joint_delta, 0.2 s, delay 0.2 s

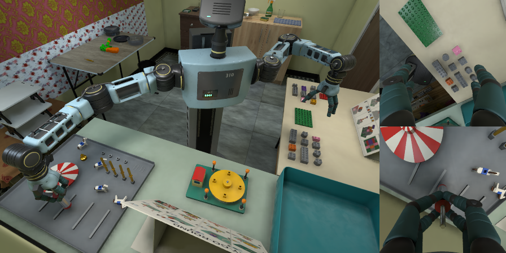R joints 69 77 -66 50 83 -90 -119, 413 -663 899, 0 0 -100, -3 100 0, 0, tips 19 -6 130, 19 7 130, -19 9 131, -19 -10 130. L joints 84 142 -76 131 -79 95 13, 169 504 978, 0 -1 -100, 92 39 0, 112, tips 19 66 131, 19 -66 131, -19 -66 131, -19 66 131. Torso joints 653. Base. Camera 838 -254 1575, -72 12 -69, 16 99 1

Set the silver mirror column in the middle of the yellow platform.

R495582519768533456568500t499507497i500487493m500484493r500515493 Lt500500500r500500500 B500500500
